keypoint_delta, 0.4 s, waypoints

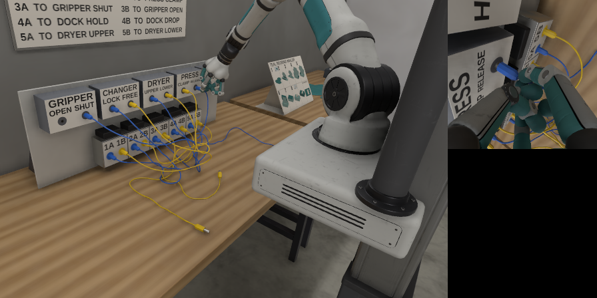R -50 364 1257, -46 86 22, 18 34 -92, 26, tips 0 29 99, 7 -4 144, 16 22 108, -5 6 145, 14 4 119. Base. Camera 593, 4 45 89, 100 -9 0

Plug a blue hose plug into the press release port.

R490497508500502496498499504t500499502i491504494m500500500r507492494l502501498 B500500500
